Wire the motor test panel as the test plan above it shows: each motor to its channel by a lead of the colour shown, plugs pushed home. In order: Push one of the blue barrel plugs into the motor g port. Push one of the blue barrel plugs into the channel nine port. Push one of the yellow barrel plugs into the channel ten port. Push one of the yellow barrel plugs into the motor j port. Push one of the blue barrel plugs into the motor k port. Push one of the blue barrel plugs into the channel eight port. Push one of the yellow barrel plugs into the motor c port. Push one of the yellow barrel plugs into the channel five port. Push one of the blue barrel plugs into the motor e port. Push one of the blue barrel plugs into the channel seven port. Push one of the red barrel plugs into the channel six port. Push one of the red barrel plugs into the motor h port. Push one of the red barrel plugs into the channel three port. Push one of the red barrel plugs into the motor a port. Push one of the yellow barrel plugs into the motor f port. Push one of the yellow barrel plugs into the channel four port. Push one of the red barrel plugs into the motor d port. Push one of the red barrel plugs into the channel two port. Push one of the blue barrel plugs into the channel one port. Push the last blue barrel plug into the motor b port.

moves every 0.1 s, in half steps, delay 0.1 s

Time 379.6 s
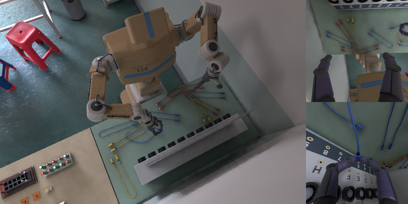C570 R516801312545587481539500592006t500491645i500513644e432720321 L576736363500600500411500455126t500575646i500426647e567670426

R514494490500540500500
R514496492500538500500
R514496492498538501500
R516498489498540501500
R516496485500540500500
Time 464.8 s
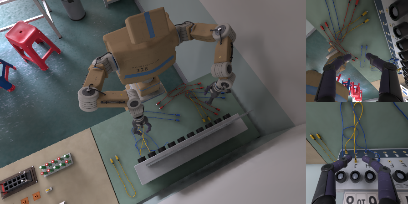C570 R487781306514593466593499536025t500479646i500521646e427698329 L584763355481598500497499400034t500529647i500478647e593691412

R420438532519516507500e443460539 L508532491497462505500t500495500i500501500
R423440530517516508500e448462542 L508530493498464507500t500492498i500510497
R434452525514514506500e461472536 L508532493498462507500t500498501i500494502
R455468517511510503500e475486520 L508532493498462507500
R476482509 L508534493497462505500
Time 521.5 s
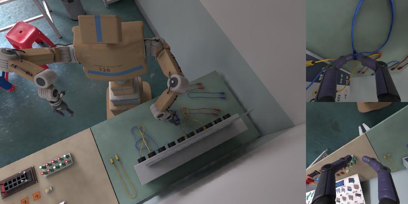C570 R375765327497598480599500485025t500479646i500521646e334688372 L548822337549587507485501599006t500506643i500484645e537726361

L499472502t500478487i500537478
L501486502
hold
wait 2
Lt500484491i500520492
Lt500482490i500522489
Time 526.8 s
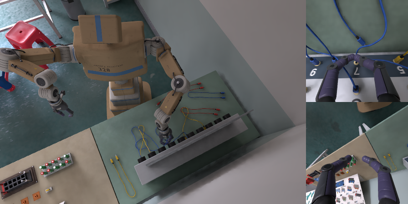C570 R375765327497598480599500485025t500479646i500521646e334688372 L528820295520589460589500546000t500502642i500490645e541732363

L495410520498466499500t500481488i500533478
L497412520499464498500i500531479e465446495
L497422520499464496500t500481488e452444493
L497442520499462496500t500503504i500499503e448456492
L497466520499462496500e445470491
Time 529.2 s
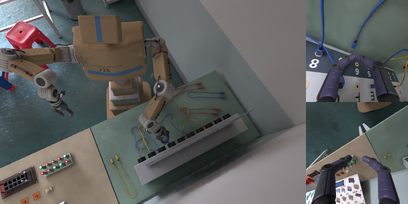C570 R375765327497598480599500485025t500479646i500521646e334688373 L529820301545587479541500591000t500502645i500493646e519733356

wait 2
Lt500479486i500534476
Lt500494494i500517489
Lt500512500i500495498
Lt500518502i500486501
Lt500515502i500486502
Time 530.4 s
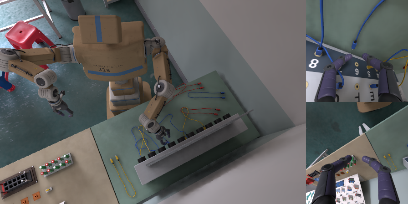C570 R375765327497598480599500485025t500479646i500521646e334688373 L529821301545587479542500591024t500521646i500480646e519733356

L504514499500526500500
L504518499500532500500
L504520499500532500500e538512508
L504524499501532502500e542522509
L504528499501526502500e531524508
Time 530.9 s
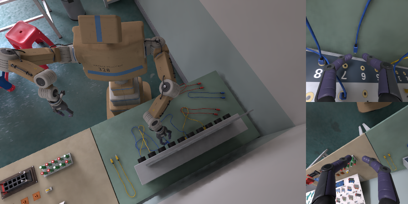C570 R375765327497598480599500485025t500479646i500521646e334688372 L529826300539587469563500578024t500521646i500480646e526734357

L502532501500516500500e514526504
L501526504
hold
hold
hold
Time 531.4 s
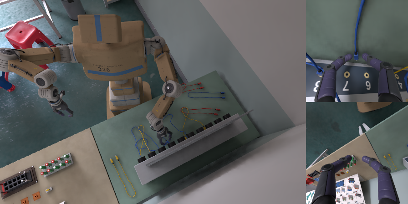C570 R375765327497598480599500485025t500479646i500521646e334687372 L529831299536587465570500571024t500521646i500480646e530738358

Lt500496500i500504500
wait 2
Lt500495500i500504500
Li500504500
Lt500495500i500504500
Lt500495500i500504500
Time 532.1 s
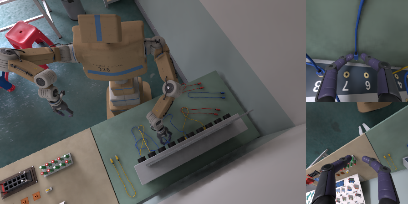C570 R375765327497598480599500485025t500479646i500521646e334687372 L530831299536587465570499571015t500517646i500485646e531738358

Lt500495500i500504500
L498500501t500494500i500504500
L498498501t500498499i500501500
L498494501t500489495i500515493
L499482502t500479489i500530483
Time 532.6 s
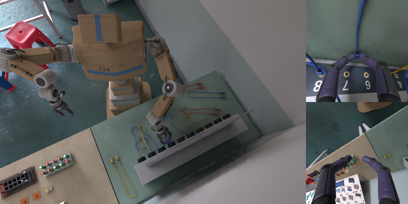C570 R375765327497598480599500485025t500479646i500521646e334687372 L530831299536587465570499571009t500514647i500488647e530738358

L501466502t500476487i500534479
L503448503t500482491i500526486
L506440505t500488495i500518492
L503448503t500489495i500518491
L501466502
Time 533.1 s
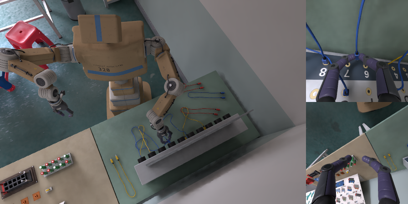C570 R375765327497598480599500485025t500479646i500521646e333687372 L530822299535587465571500571006t500512646i500489646e533732359

L501482502
hold
hold
hold
Lt500481491i500519487
Lt500479490
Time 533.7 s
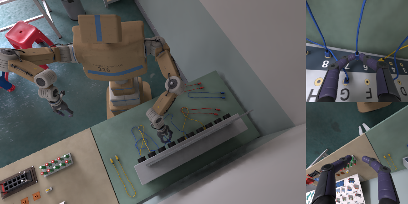C570 R375765327497598480599500485025t500479646i500521646e334687372 L530818299536587465570500571006t500512646i500489646e533729360

Lt500480490
Lt500482491i500522488
hold
Lt500484492
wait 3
L497506503498512501500
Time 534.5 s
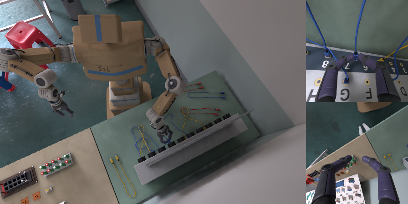C570 R375765327497598480599500485025t500479646i500521646e334687372 L530818299536587465570500571006t500509645i500486645e533730360

L494516502498524501500
L496522499500530500500
L496520495499532498500
L495514491498532499500
L497506488498526501500
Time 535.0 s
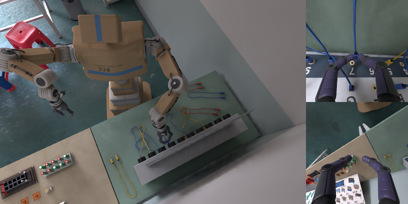C570 R375765327497598480599500485025t500479646i500521646e333687372 L528822298528586458583499555006t500509645i500486645e538731361

L498502492499516502500
hold
hold
hold
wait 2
L507494488
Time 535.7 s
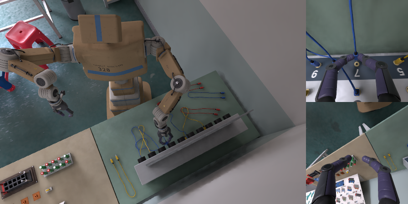C570 R375765327497598480599500485025t500479646i500521646e334687372 L528824296522586454590500545006t500509645i500486645e541732363

L514492475502500499500
L514494475
L513498480
L511498482
L510498483
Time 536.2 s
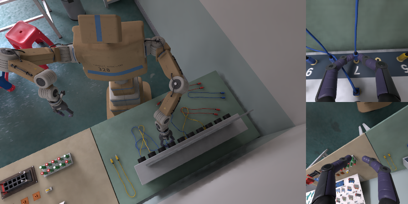C570 R375765327497598480599500485025t500479646i500521646e334687372 L531823291523587455590500545006t500509645i500486645e539733362

L509498481
L511498480
hold
hold
L507498494e500508500
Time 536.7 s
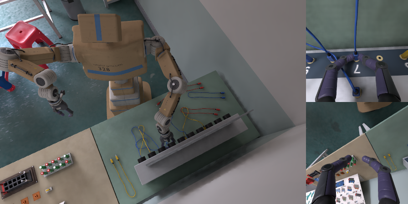C570 R375765327497598480599500485025t500479646i500521646e334687372 L531823288522587456590500544006t500509645i500487644e537734361

L506496498e507512502
hold
hold
hold
L503498497
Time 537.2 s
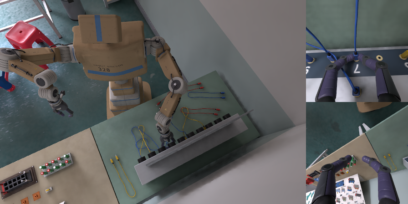C570 R375765327497598480599500485025t500479646i500521646e334688372 L532823288522587456590500544006t500509645i500487644e539735361

Lt500503499i500498501
Lt500515501i500491503
Lt500517501i500489503
Lt500513502i500490503
L501496504t500502501i500493502
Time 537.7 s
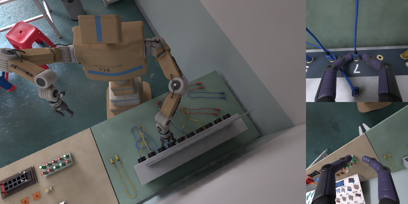C570 R375765326497598480599500485025t500479646i500521646e334688372 L532823288522587455590500544027t500523646i500480647e538735361

Lt500497500
L499494504t500496499i500498500
L494478514t500497500
L487458529i500501499
L481432541
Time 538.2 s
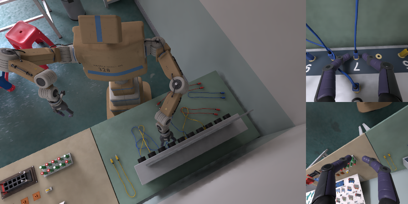C570 R375765326497598480599500485025t500479646i500521646e334688372 L531820289522586455590500544030t500521646i500475648e539734362

L475414549i500503499
L475410557502504499500i500503500e516438518
L477414563502508499500i500504500
L483438571502520499500
L491466576502530499500
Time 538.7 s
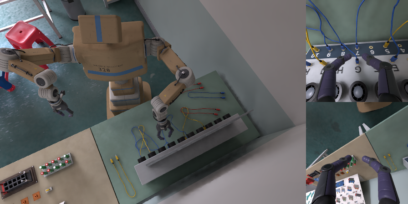C570 R375765327497598480599500485025t500479646i500521646e334688372 L524799303520586453592500540025t500521646i500479647e546719367

L498490571502536501500
L499504569502538501500
L500512566502540499500
L498512565500540500500
L497514563501540502500e552518556
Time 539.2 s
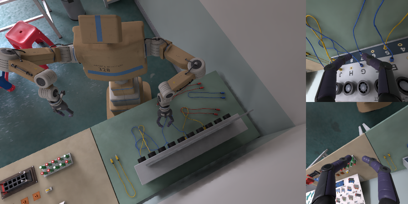C570 R375765327497598480599500485025t500479646i500521646e334688372 L523799321504586450600499507024t500521646i500480647e562718380

L499514563502540501500
L501514562502538501500
L503514562502538499500
L503516562500540500500
L500520565501540502500
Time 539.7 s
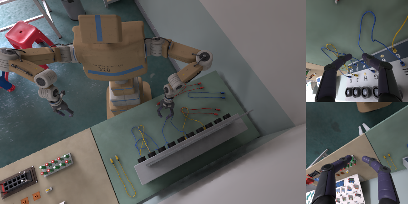C570 R375765327497598480599500485025t500479646i500521646e334688372 L523803337486587452596499471024t500521646i500480647e574725397

L498524565501540502500
L497524563500540500500
L499524563500540500500
L499524561500540500500
L498526559500538500500
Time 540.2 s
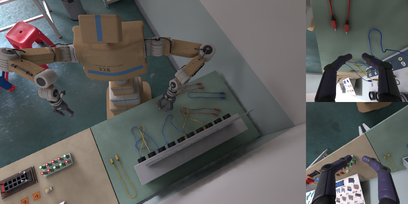C570 R375765327497598480599500485025t500479646i500521646e334688372 L522810354469587460579500439024t500521646i500480647e582734416

L499530552502536499500
L497536534502526499500
L499538519500514500500
L500524508
hold
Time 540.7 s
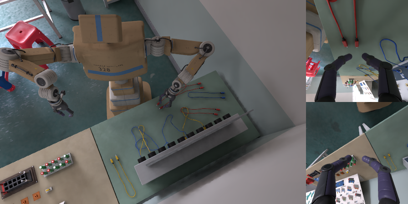C570 R375765327497598480599500485025t500479646i500521646e334688372 L521820364461587469563500422024t500521646i500480647e582738424

hold
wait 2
L496496501
L494496500
hold
hold
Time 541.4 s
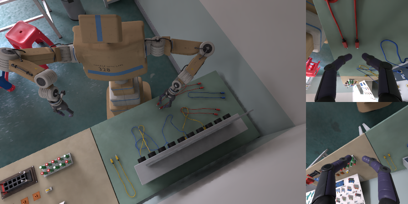C570 R375765327497598480599500485025t500479646i500521646e334688372 L521820364461587469563500422024t500521646i500480647e582738423

hold
L501512502t500498500i500502500
L501526504500502500500
L501534502
L502536499500502500500
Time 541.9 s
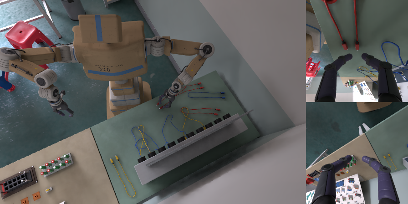C570 R375765327497598480599500485025t500479646i500521646e334688372 L521823364461587469562500422022t500519646i500481647e582739422

L500534500
L500528500500502500500
L500516500
hold
Lt500501500
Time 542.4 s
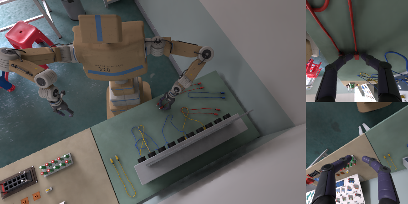C570 R375765327497598480599500485025t500479646i500521646e334688372 L522831363460587470561501421020t500518646i500482647e582740418

hold
Lt500495500i500506500
hold
hold
Lt500494500i500507500
Lt500495500
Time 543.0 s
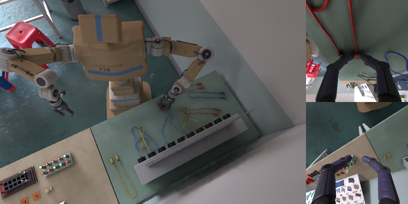C570 R375765327497598480599500485025t500479646i500521646e334688372 L522831363460587470561501421012t500514646i500486647e582740418

Lt500499500i500503499
L499500502t500489494i500518491
Lt500479488i500532481
L499498502t500472483i500540473
L499496502t500476486i500536477
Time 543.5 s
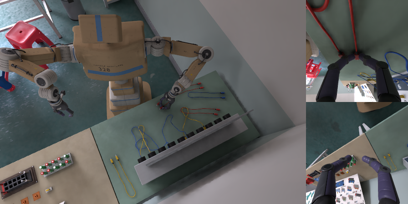C570 R375765327497598480599500485025t500479646i500521646e334688372 L522831363460587470561501421006t500511646i500489647e582741418

L499492502t500482491i500528484
L499480502t500489495i500520490
L499466502i500519491
L497452503
L497444503
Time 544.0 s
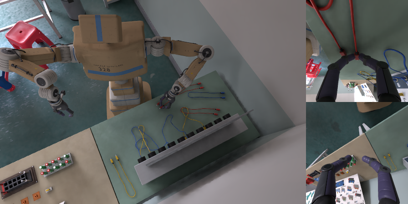C570 R375765327497598480599500485025t500479646i500521646e334688372 L522828363460587470561501421006t500511645i500489646e582740420

L498448501t500487494i500521490
L498462501t500484492i500525487
L498480501t500481491i500529484
Lt500487494i500521490
L499496502t500488495i500519491
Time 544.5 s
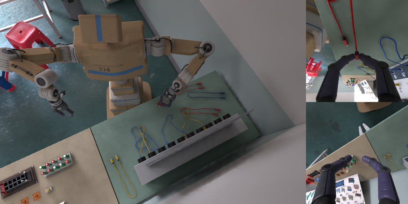C570 R375765327497598480599500485025t500479646i500521646e334688372 L521817364460587470561500421006t500511645i500489646e582738424

hold
hold
Lt500492498i500510495
Lt500480490i500519487
hold
Lt500482490
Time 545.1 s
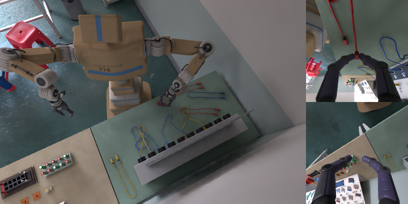C570 R375765327497598480599500485025t500479646i500521646e334688372 L521817364460587470561501421007t500511646i500488646e582738424

Lt500484492i500523488
hold
hold
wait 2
L499472502
L498446501500498500500
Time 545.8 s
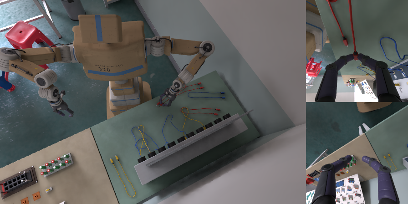C570 R375765327497598480599500485025t500479646i500521646e334688372 L521817364460587470561501421006t500508645i500486645e582738424

L501434489499490498500
L505434474499478498500
L510450462500470500500
L512470455500464500500
L513484452500462500500
